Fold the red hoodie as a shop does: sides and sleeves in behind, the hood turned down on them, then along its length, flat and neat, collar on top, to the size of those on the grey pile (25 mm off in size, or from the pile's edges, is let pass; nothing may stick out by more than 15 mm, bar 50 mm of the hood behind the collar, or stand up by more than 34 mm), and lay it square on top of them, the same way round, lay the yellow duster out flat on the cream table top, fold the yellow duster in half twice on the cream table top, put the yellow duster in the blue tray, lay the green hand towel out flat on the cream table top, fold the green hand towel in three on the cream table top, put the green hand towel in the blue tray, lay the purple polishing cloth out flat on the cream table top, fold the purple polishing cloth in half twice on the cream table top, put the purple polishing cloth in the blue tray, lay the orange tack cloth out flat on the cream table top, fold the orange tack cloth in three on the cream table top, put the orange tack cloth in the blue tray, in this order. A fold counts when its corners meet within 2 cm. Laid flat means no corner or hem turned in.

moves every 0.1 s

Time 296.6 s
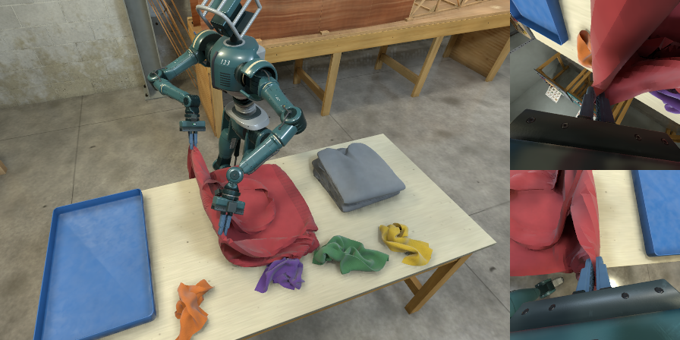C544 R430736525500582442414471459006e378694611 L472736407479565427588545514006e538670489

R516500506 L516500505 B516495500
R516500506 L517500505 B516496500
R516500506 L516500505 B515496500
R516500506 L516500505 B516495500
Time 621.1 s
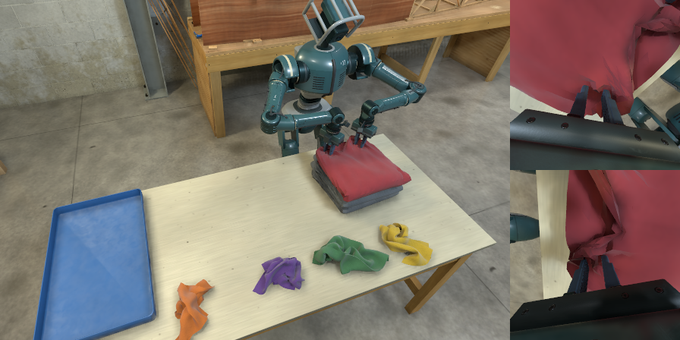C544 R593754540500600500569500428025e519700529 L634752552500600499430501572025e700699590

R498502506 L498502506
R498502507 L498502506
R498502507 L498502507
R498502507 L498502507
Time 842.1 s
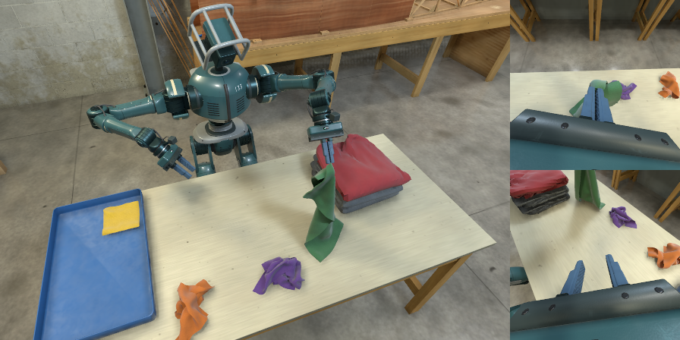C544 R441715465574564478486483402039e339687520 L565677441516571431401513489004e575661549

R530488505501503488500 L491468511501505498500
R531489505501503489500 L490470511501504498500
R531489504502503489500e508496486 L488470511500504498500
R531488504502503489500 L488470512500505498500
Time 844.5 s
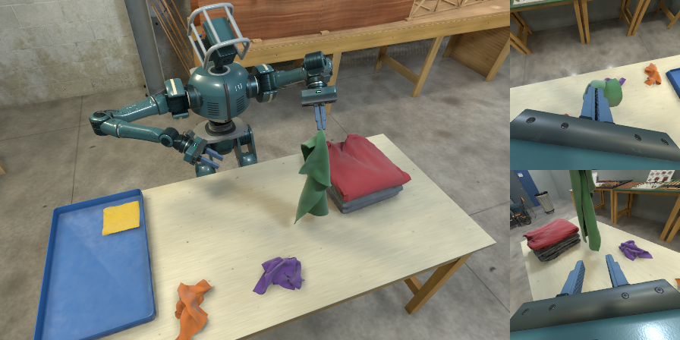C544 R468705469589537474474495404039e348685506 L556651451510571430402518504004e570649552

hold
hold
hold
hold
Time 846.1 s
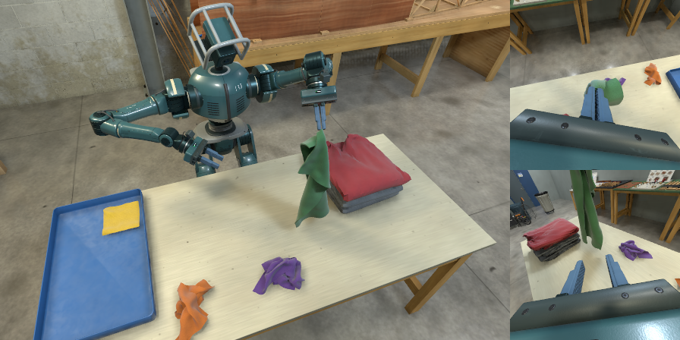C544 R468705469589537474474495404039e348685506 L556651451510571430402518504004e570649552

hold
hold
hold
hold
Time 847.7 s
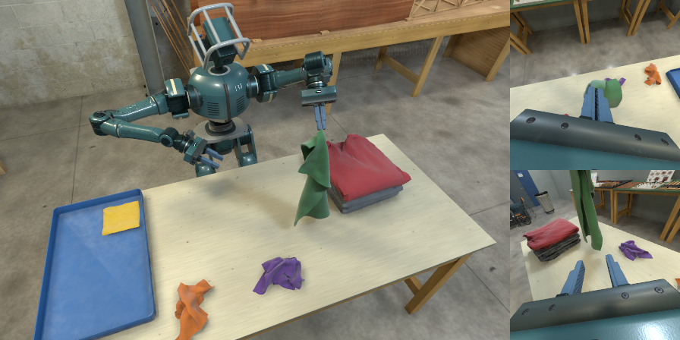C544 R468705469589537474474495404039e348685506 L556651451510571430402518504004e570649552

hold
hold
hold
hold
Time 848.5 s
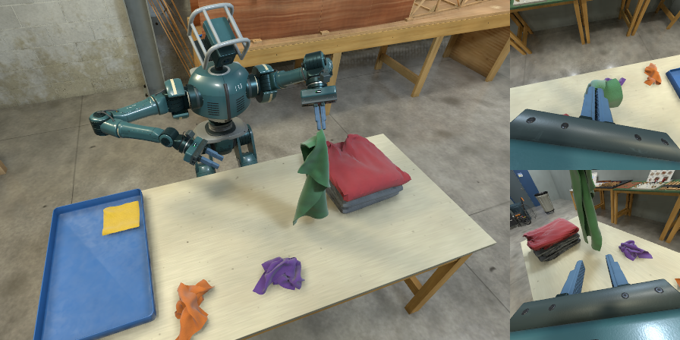C544 R468705469589537474474495404039e348685506 L556651451510571430402518504004e570649552

hold
hold
hold
hold
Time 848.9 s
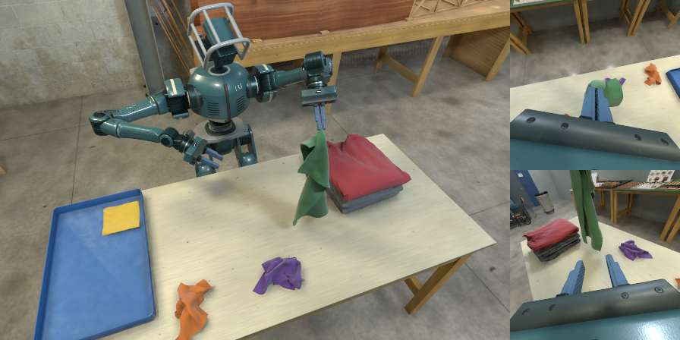C544 R468705469589537474474495404039e348685506 L556651451510571430402518504004e570649552

hold
hold
hold
hold
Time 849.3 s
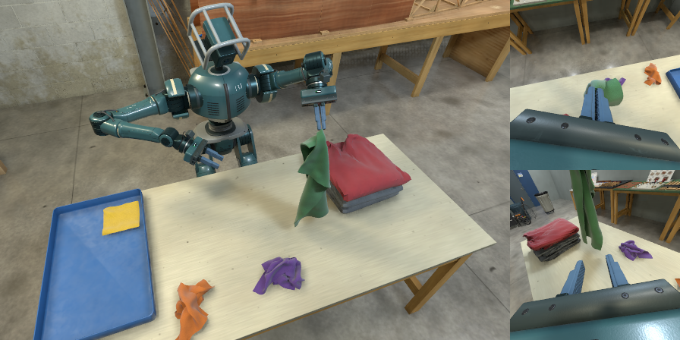C544 R468705469589537474474495404039e348685506 L556651451510571430402518504004e570649552

hold
hold
hold
hold
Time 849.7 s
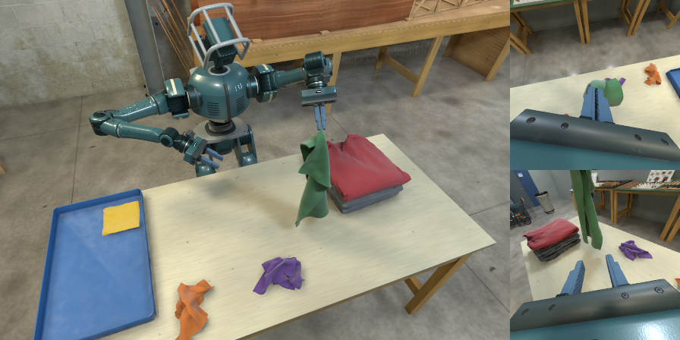C544 R468705469589537474474495404039e348685506 L556651451510571430402518504004e570649552

hold
hold
hold
hold
hold
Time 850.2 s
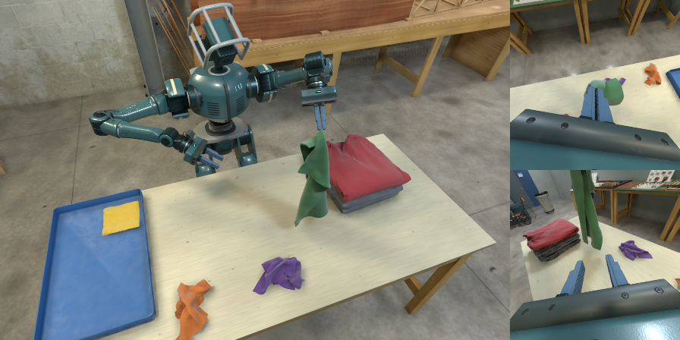C544 R468705469589537474474495404039e348685506 L556651451510571430402518504004e570649552

hold
hold
hold
hold
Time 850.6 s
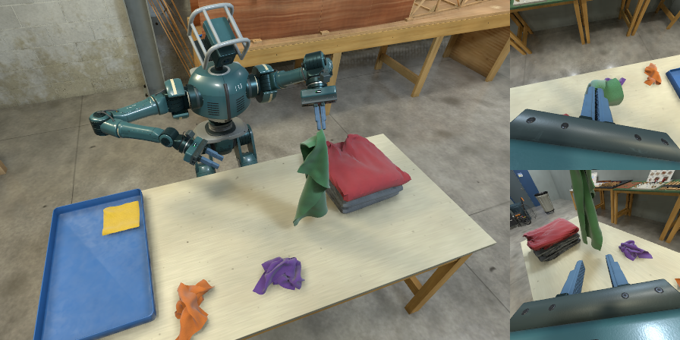C544 R468705469589537474474495404039e348685506 L556651451510571430402518504004e570649552

R501494500500499497505 L490499505500504498500
R503489500500498494500 L479499510500509497500
R503487500500497494500 L475498511500510497500
R502487499500497494500 L475498510500510497500e500497505
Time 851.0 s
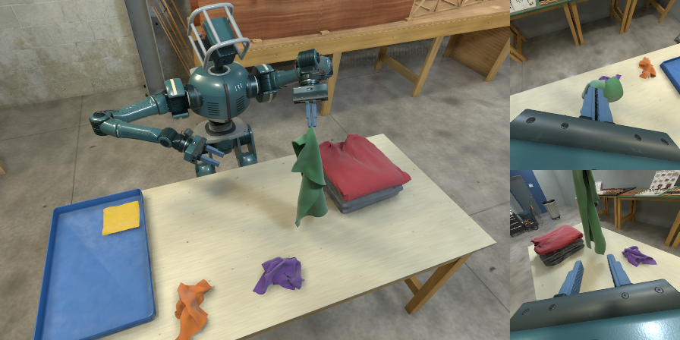C544 R469701469592531477477497403044e348685506 L548651454506570429403522513003e571649553

R502487499500498493500 L475499510500510497500
R502487499500498493500 L475499511500510497500
R503487499499497494500 L475499511500510497500
R503487499499497494503 L475499511500510497500
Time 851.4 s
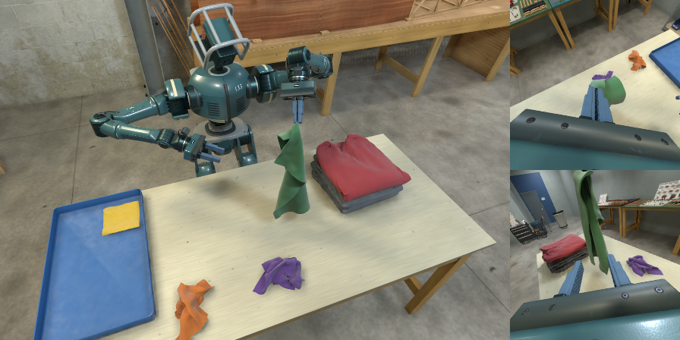C544 R471695468596521481481498402044e348687506 L536650459498570429408527529003e571648554

R502487499500497493500 L475500510500510497500
R502487499500497494497 L477500509500509497500
R501492499500499496500 L486500506501506498500
hold
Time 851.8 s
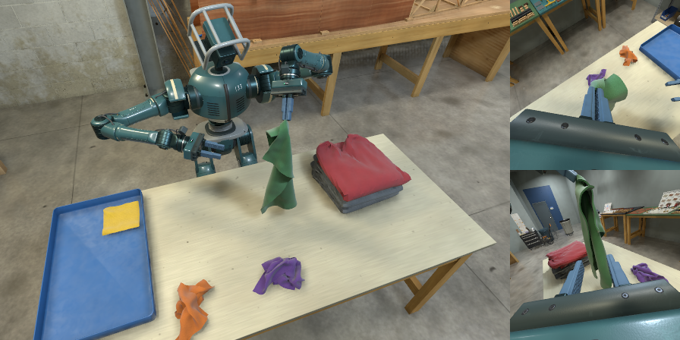C544 R471690468598513484483500401042e348689505 L528650462493571430413530540003e571648554

R500500500500500500500 L500500500
hold
hold
hold
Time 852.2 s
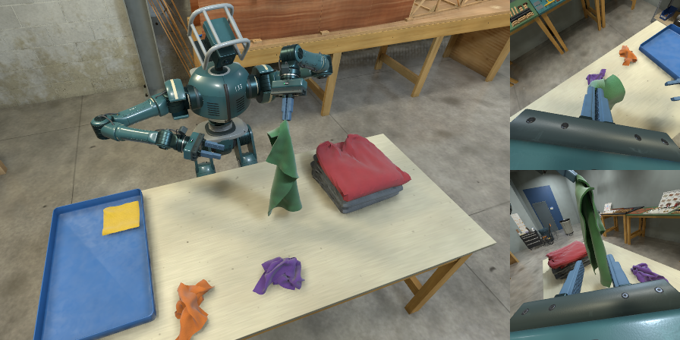C544 R471690468598514484483500401042e348689505 L528650462493571430413530540003e571648554

hold
hold
hold
hold
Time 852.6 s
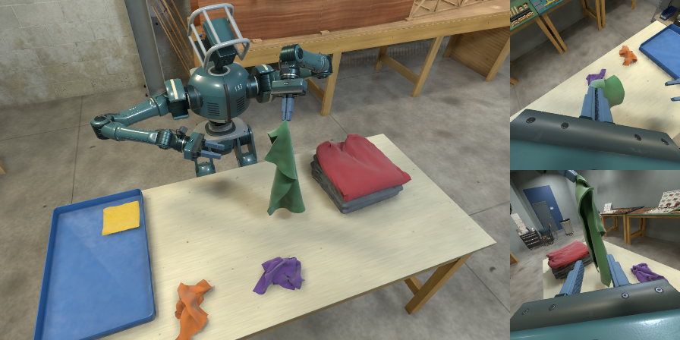C544 R471690468598514484483500401042e348689505 L528650462493571430413530539003e571648554

hold
hold
hold
hold
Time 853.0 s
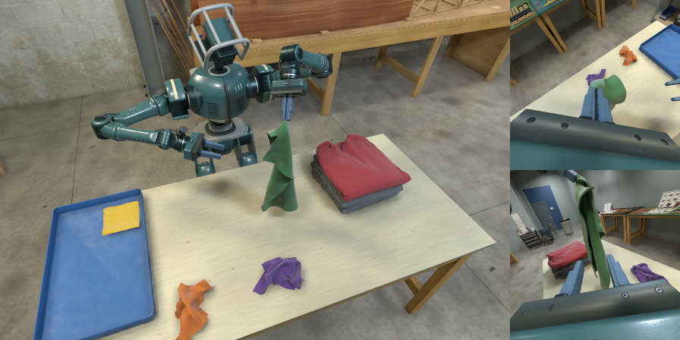C544 R471690468598514484483500401042e348689505 L528650462493571430413530539003e571648554

hold
hold
hold
hold
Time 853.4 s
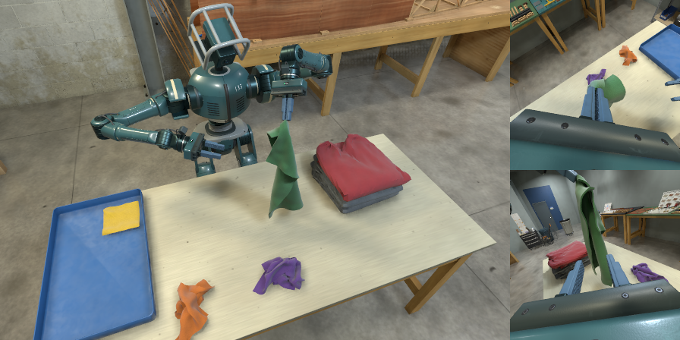C544 R471690468598514484483500401042e348689505 L528650462493571430413530539003e571648554

hold
hold
hold
hold
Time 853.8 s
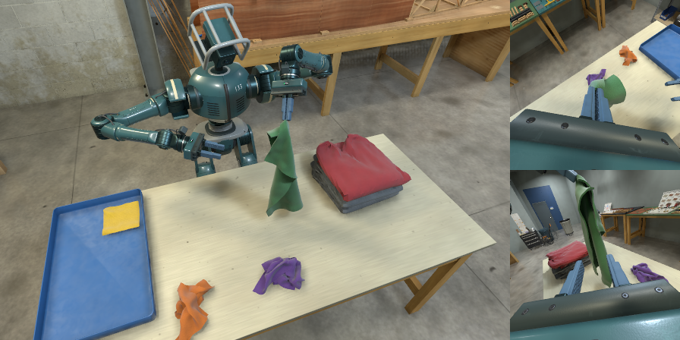C544 R471690468598514484483500401042e348689505 L528650462493571430413530539003e571648554

hold
hold
hold
hold
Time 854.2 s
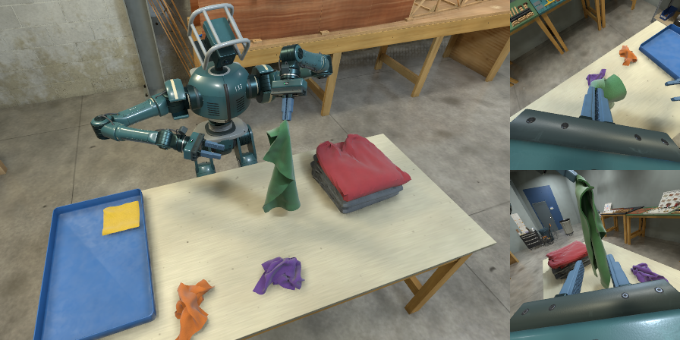C544 R471690468598514484483500401042e348689505 L528650462493571430413530539003e571648554

hold
hold
hold
hold
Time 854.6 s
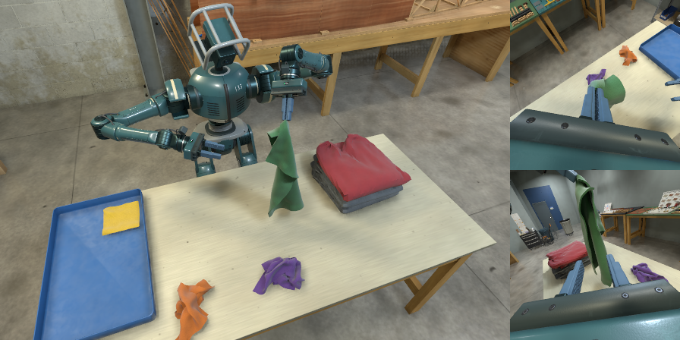C544 R471690468598514484483500401042e348689505 L528650462493571430413530539003e571648554

hold
hold
hold
hold
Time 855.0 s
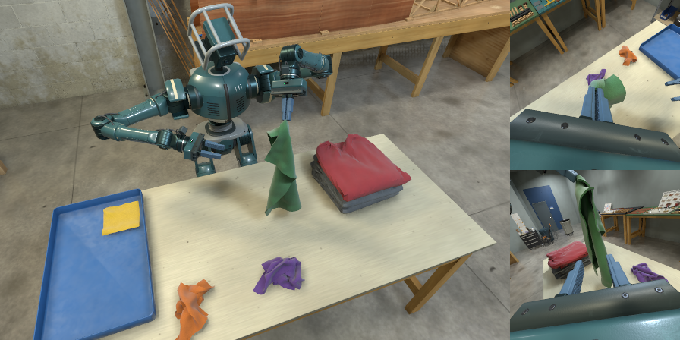C544 R471690468598514484483500401042e348689505 L528650462493571430413530539003e571648554

hold
hold
hold
hold
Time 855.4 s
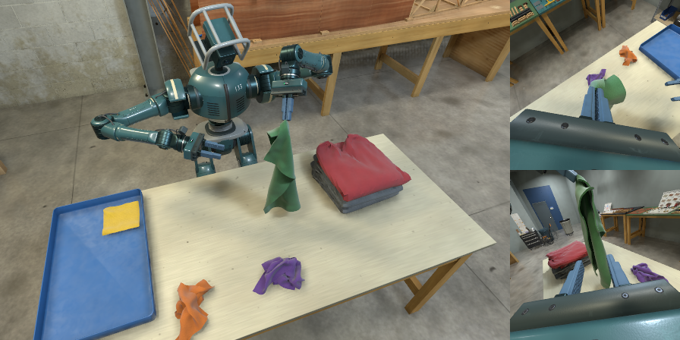C544 R471690468598514484483500401042e348689505 L528650462493571430413530539003e571648554

hold
hold
hold
hold
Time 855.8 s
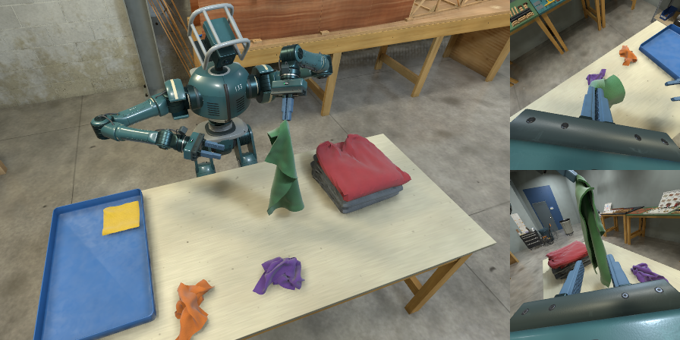C544 R471690468598514484483500401042e348689505 L528650462493571430413530539003e571648554

hold
hold
hold
hold
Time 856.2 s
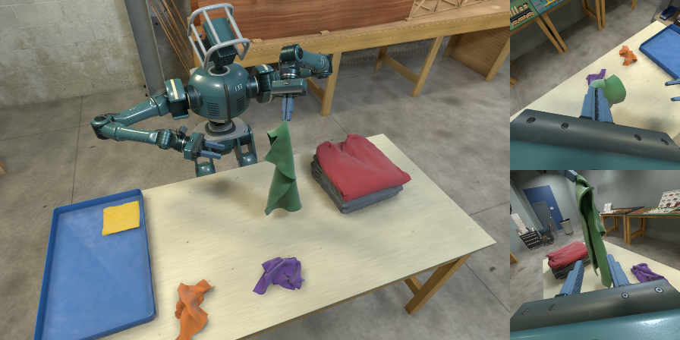C544 R471690468598514484483500401042e348689505 L528650462493571430413530539003e571648554

hold
hold
hold
hold
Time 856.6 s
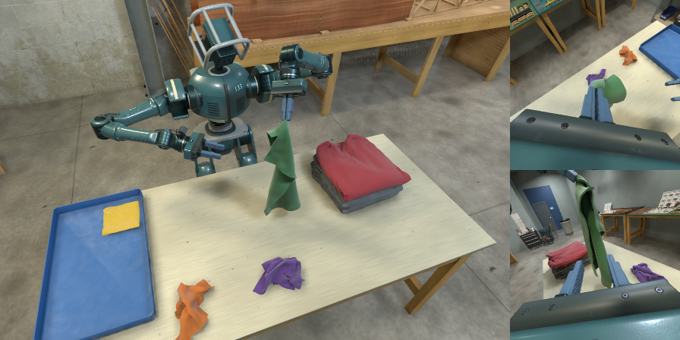C544 R471690468598514484483500401042e348689505 L528650462493571430413530539003e571648554

hold
hold
hold
hold
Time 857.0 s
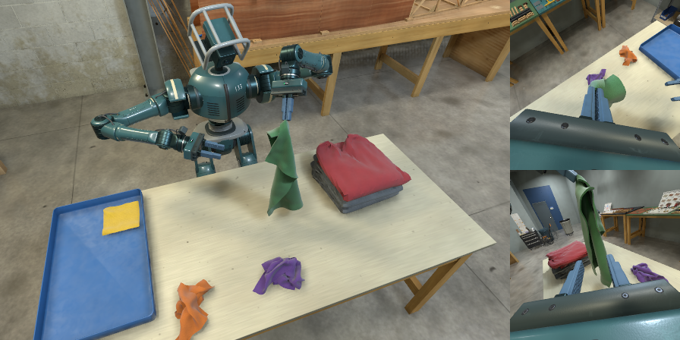C544 R471690468598514484483500401042e348689505 L528650462493571430413530539003e571648554

hold
hold
hold
hold
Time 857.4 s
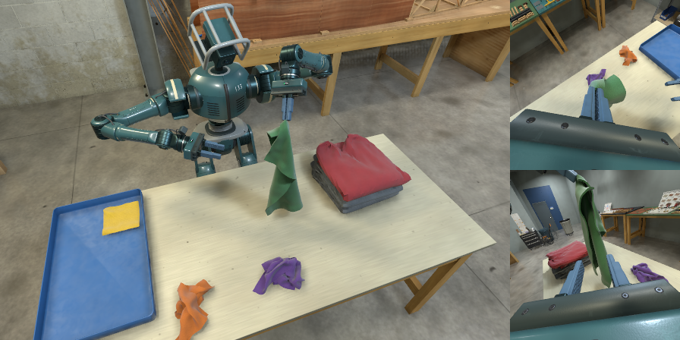C544 R471690468598514484483500401042e348689505 L528650462493571430413530539003e571648554

hold
hold
hold
hold
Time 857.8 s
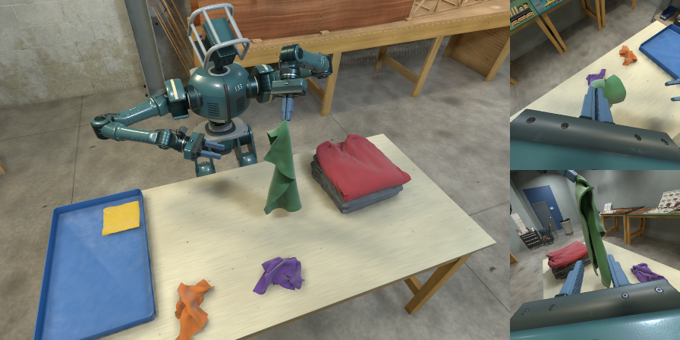C544 R471690468598514484483500401042e348689505 L528650462493571430413530539003e571648554

hold
hold
hold
hold
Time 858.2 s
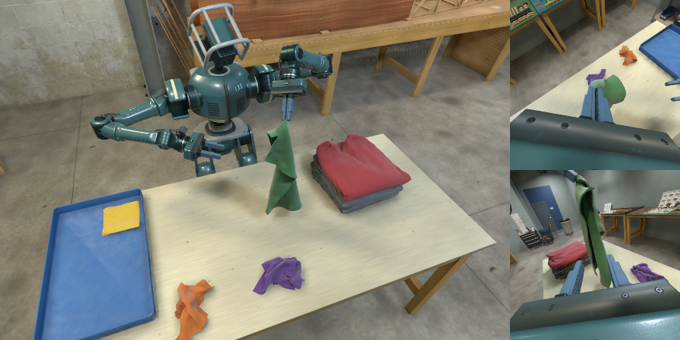C544 R471690468598514484483500401042e348689505 L528650462493571430413530539003e571648554

hold
hold
hold
hold
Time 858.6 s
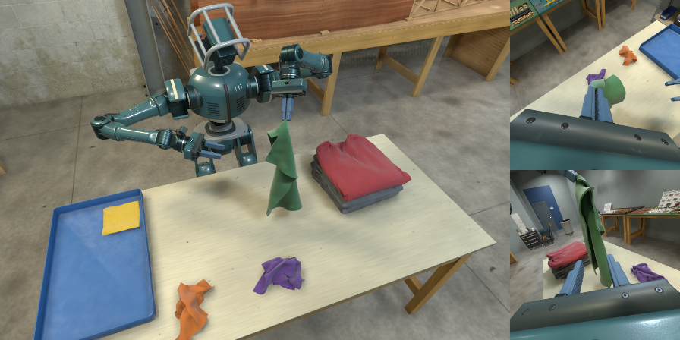C544 R471690468598514484483500401042e348689505 L528650462493571430413530539003e571648554

hold
hold
hold
hold
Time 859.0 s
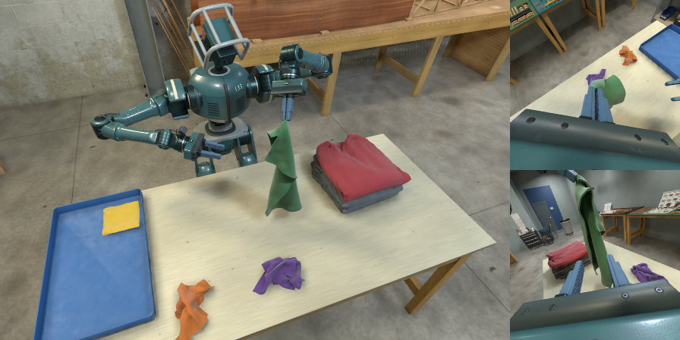C544 R471690468598514484483500401042e348689505 L528650462493571430413530539003e571648554

hold
hold
hold
hold
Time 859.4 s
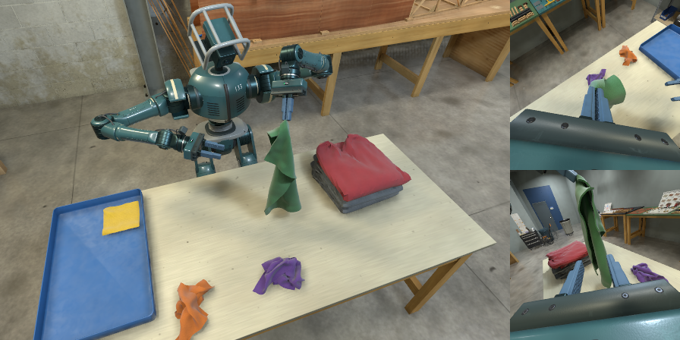C544 R471690468598514484483500401042e348689505 L528650462493571430413530539003e571648554

hold
hold
R513497494500498500500e511496486
R527495487500497500500
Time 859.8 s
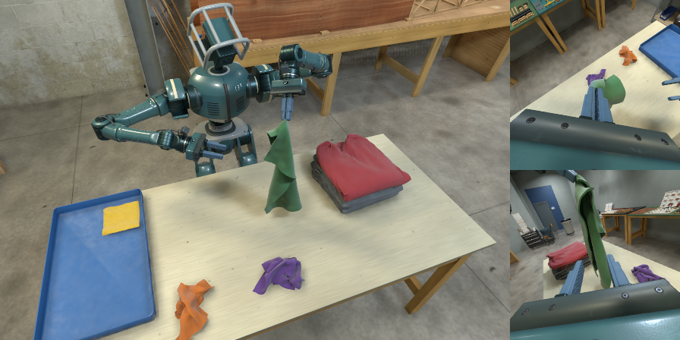C544 R475689466598514486485500401042e350688503 L528650462493571430413530539003e571648554

R532495485500497500500
R531496486500497500500
R530495487500497500500
R530495486500496500500
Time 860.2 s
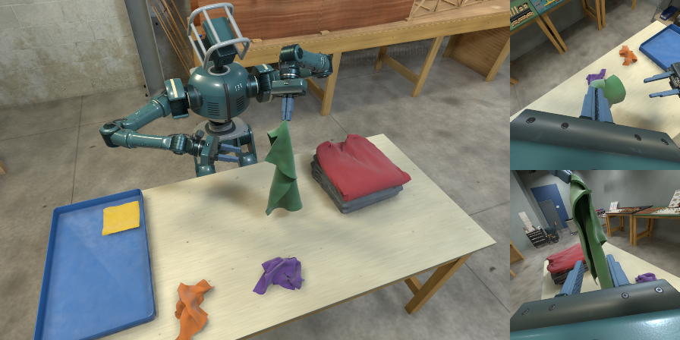C544 R487688461599514490490500401042e363688491 L528650462493571430413530539003e571647554

R531496485500496500500
R531497487500497500500
R528499492
R525502496
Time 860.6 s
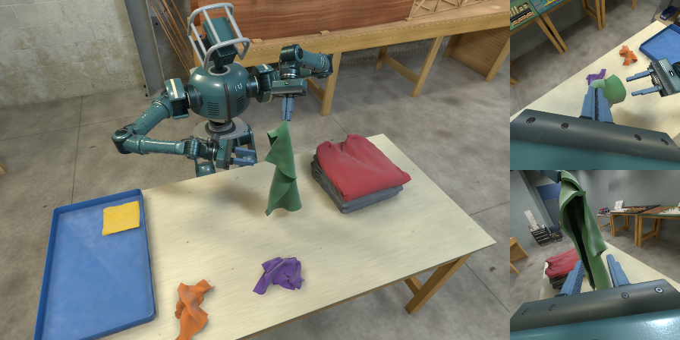C544 R502687456599514495495500400042e377689483 L528650462493571430413530539003e571647554

R525503498
R525503499
R525504499
R524504499
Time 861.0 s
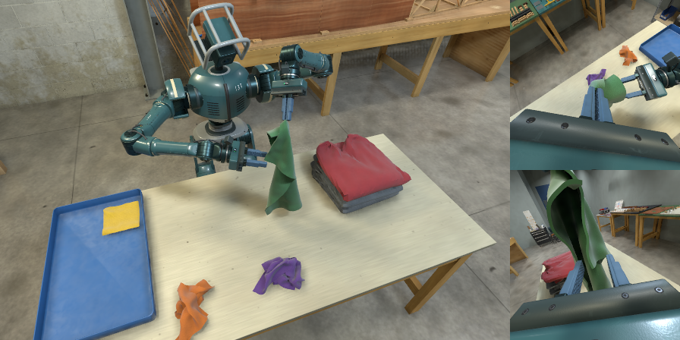C544 R514688455599514495495500400042e386688480 L528650462493571430413530539003e571647554

R514502499
hold
R499500500
hold
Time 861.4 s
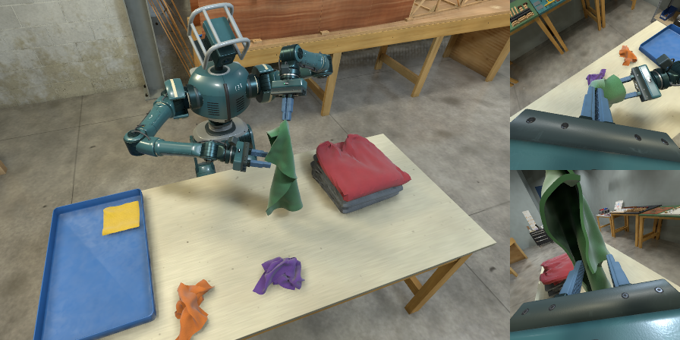C544 R516689455599514494494500400042e390687479 L528650462493571430413530539003e571647554

hold
hold
hold
hold
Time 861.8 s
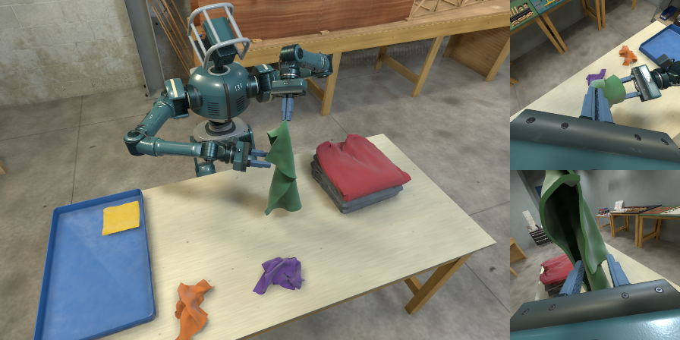C544 R516689455599514494494500400042e390687479 L528650462493571430413530539003e571647554

hold
hold
hold
R500500500500500500460
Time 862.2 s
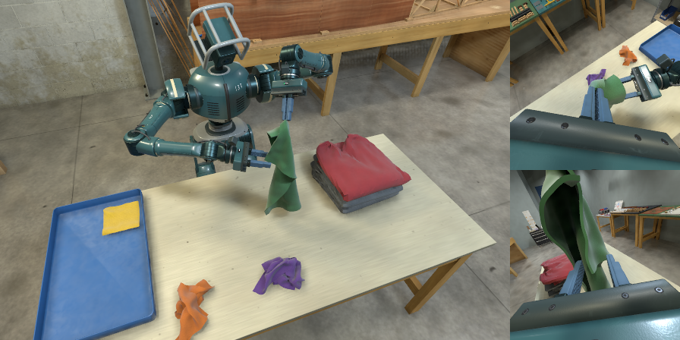C544 R516689455599514494494500400042e390687479 L528650462493571430413530539003e571647554

R500500500500500500460
R500500500500500500461
hold
hold
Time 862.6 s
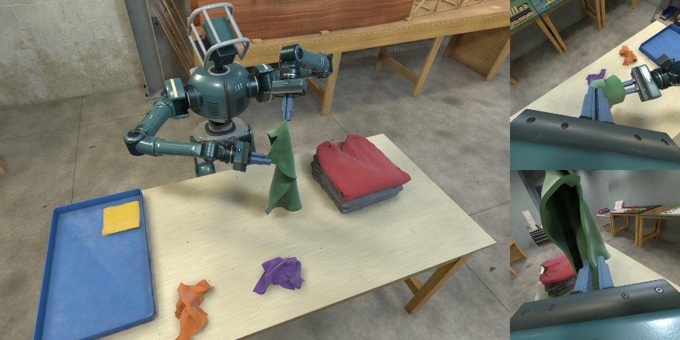C544 R516689455599514494494500400012e390687479 L528650462493571430413530539003e571647554

hold
hold
hold
hold
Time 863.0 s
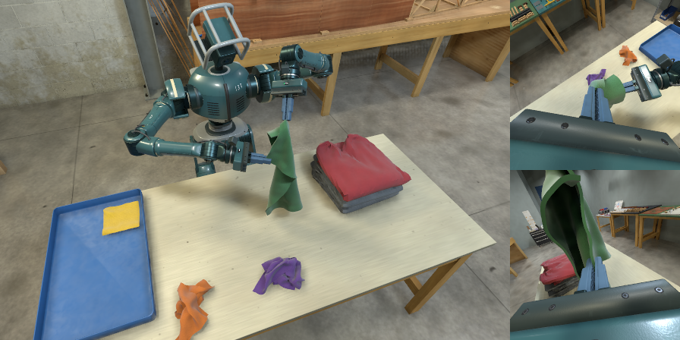C544 R516689455599514494494500400003e390687479 L528650462493571430413530539003e571647554

hold
hold
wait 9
R492494499499501503500 L501502500498502502500
R483489498499502506500e486469506 L502503501497503504500
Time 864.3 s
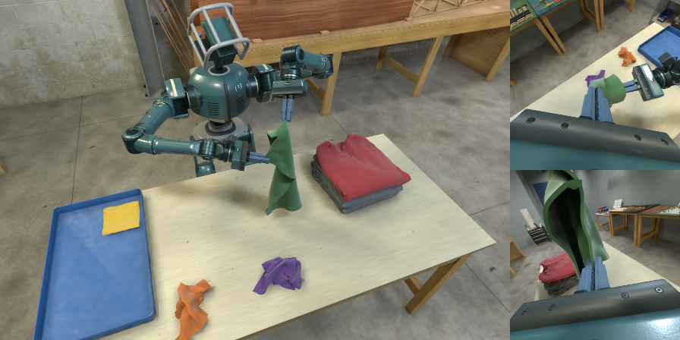C544 R513687455598517493493499400003e389685479 L528651462490570429413529540003e572648555

R480488497500503508500 L503504502497504505500
R480488497500503508500 L502504502497504505500
R480489496499503508500 L502504501497504505500
R481489497499503508500 L502505501497505505500
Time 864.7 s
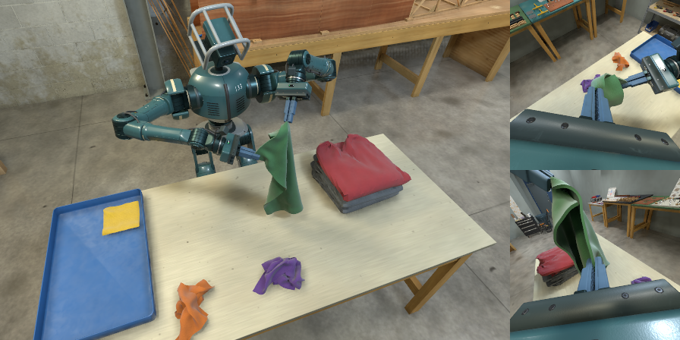C544 R505682453595528488489497401003e382672483 L529653463481565427414524544003e576653557

R482484498500503508500 L499508501497505505500
R482479499500502508500 L497510500497504505500
R481477498500502508500 L496511500498504505500
R481477498500502507500 L495511501498505506500
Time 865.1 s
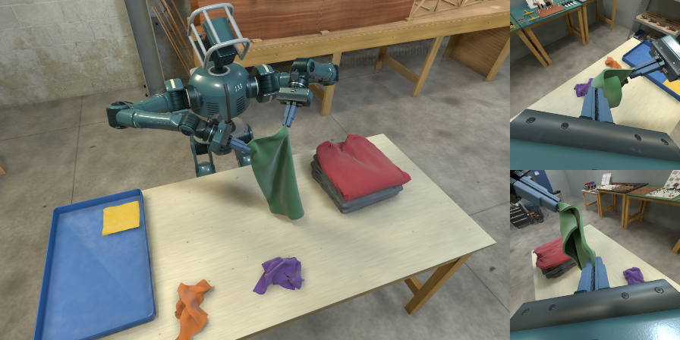C544 R496673452591539485486495401003e378663487 L528657463471560426415520549003e580659559

R481477498500503507500 L495511501497505506500
R482476498500503508500 L495512501497505506500
R486473499500503509500 L491514500498506507500
R492468500500503509500 L487516498498507508500
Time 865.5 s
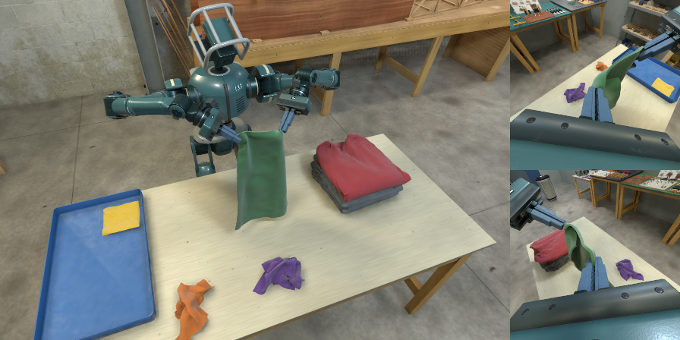C544 R489661452584550481482493402003e377655491 L524663463458553426418513556003e584666560

R495467501500503509500 L486516498497507508500
R496467501500504509500 L486515499497508508500
R499472501500504507500 L486511498498507507500
R502476501499503505500 L486508497498505506500
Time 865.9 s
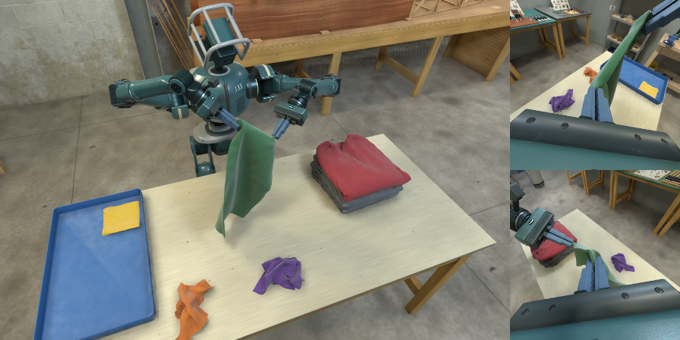C544 R488648452577560478478491403003e383646494 L518669462445545429423507564003e585673560

R504477500499503505500 L486507496499504506500
R504478501499503504500 L488505496499504505539e498504495
R503485501500502502500 L493503498499503503500
L497501500499501502500
